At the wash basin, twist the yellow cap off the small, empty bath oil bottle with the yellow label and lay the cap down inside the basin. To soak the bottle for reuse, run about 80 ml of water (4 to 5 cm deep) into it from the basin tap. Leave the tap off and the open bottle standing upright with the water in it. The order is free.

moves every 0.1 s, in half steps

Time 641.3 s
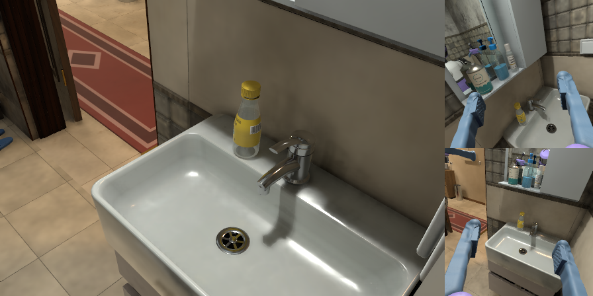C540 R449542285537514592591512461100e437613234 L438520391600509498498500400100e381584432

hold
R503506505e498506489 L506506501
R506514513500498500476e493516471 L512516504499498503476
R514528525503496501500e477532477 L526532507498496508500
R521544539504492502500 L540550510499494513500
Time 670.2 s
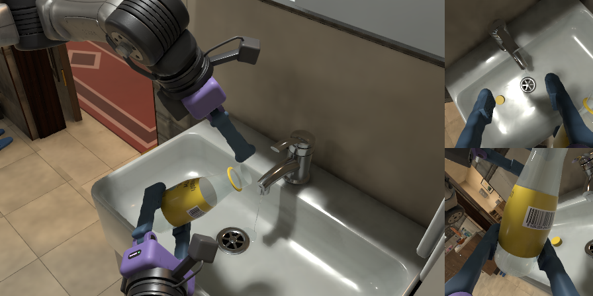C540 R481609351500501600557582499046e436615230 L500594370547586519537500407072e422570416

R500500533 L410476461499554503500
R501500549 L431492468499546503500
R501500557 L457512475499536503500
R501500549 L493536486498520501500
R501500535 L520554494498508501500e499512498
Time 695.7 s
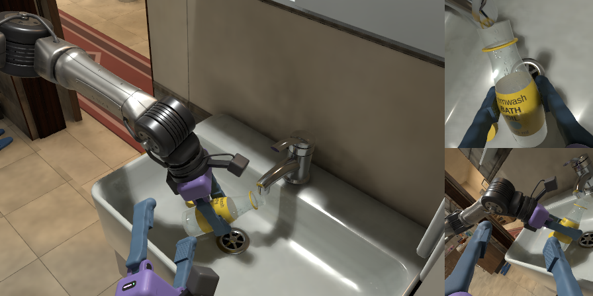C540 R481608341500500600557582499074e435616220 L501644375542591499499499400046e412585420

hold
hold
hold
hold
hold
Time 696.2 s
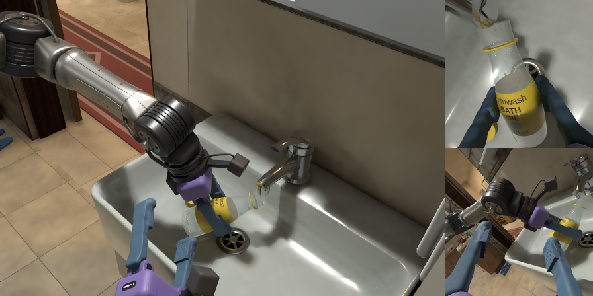C540 R481608341500500600557582499074e435616220 L501644375542591499499499400046e412585420

hold
hold
hold
hold
hold
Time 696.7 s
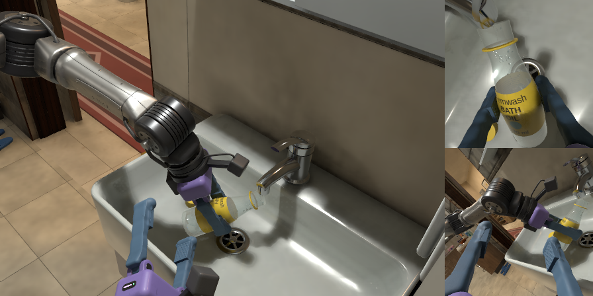C540 R481608341500500600557582499074e435616220 L501644375542591499499499400046e412585420

hold
hold
hold
hold
hold
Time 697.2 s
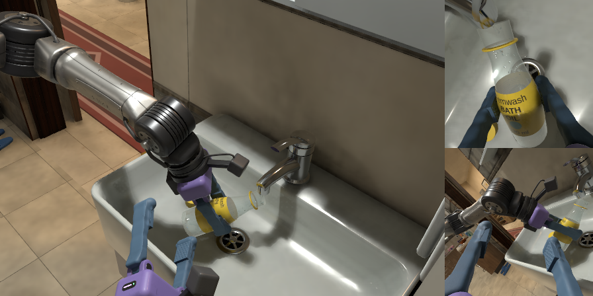C540 R481608341500500600557582499074e435616220 L501644375542591499499499400046e412585420

hold
hold
hold
hold
hold
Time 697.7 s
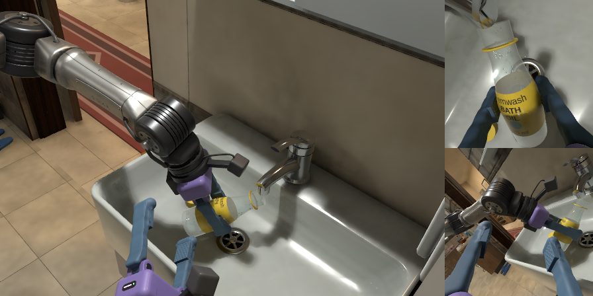C540 R481608341500500600557582499074e435616220 L501644375542591499499499400046e412585420

hold
hold
hold
hold
hold
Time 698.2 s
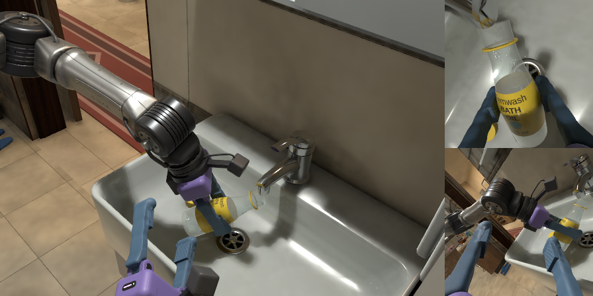C540 R481608341500500600557582499074e435616220 L501644375542591499499499400046e412585420

hold
hold
hold
hold
hold
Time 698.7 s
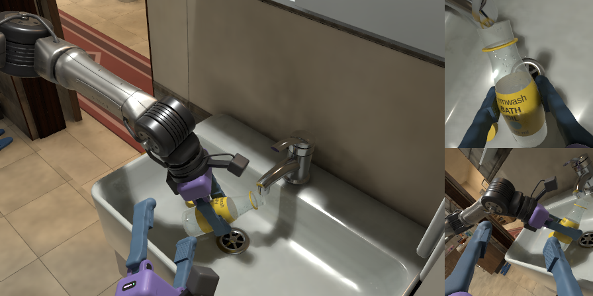C540 R481608341500500600557582499074e435616220 L501644375542591499499499400046e412585420

hold
hold
hold
hold
hold
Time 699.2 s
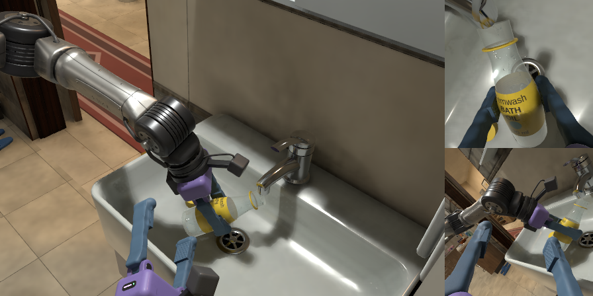C540 R481608341500500600557582499074e435616220 L501644375542591499499499400046e412585420

hold
hold
hold
hold
hold
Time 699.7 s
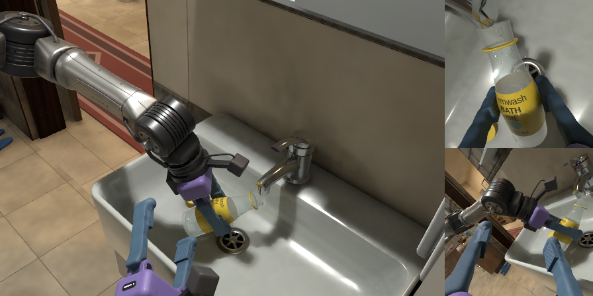C540 R481608341500500600557582499074e435616220 L501644375542591499499499400046e412585420

hold
hold
hold
hold
hold
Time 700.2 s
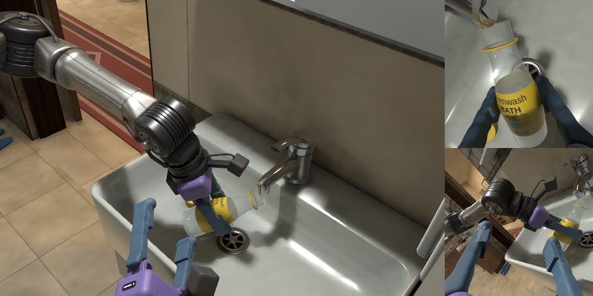C540 R481608341500500600557582499074e435616220 L501644375542591499499499400046e412585420

hold
hold
hold
hold
hold
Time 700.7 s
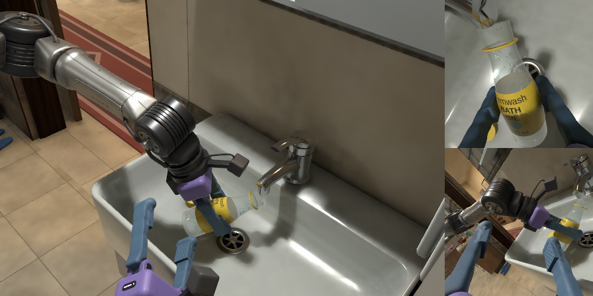C540 R481608341500500600557582499074e435616220 L501644375542591499499499400046e412585420

hold
hold
hold
hold
hold
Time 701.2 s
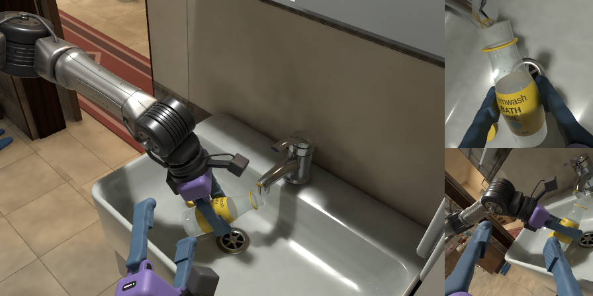C540 R481608341500500600557582499074e435616220 L501644375542591499499499400046e412585420

hold
hold
hold
hold
hold
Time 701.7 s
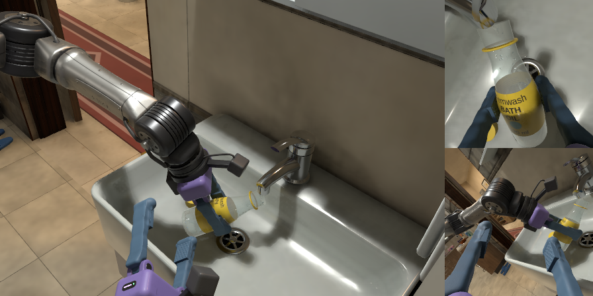C540 R481608341500500600557582499074e435616220 L501644375542591499499499400046e412585420

hold
hold
hold
hold
hold
